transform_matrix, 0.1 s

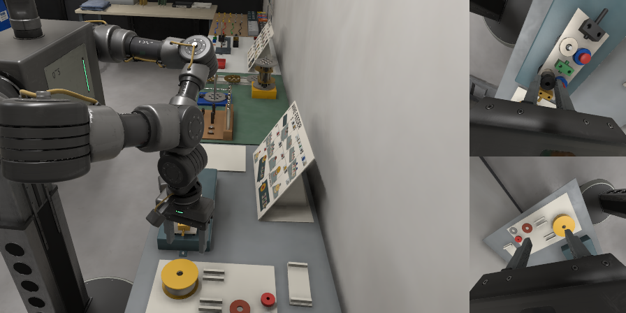R 485 -301 1113, 0 0 -100, -97 24 0, 66. L 406 -26 960, 0 0 -100, 93 38 0, 28. Camera 613 -855 1705, -5 84 -54, 100 8 4
right matrix: -0.245 -0.970 -0.001 0.485 -0.970 0.245 -0.001 -0.301 0.001 0.001 -1.000 1.113; gripper: 0.066
left matrix: -0.377 0.926 -0.001 0.406 0.926 0.377 0.004 -0.026 0.004 0.000 -1.000 0.960; gripper: 0.028

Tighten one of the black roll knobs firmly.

right matrix: -0.247 -0.969 -0.001 0.485 -0.969 0.247 0.000 -0.301 0.001 0.001 -1.000 1.113
left matrix: -0.295 0.955 -0.001 0.406 0.955 0.295 0.004 -0.028 0.004 0.000 -1.000 0.959; gripper: 0.019
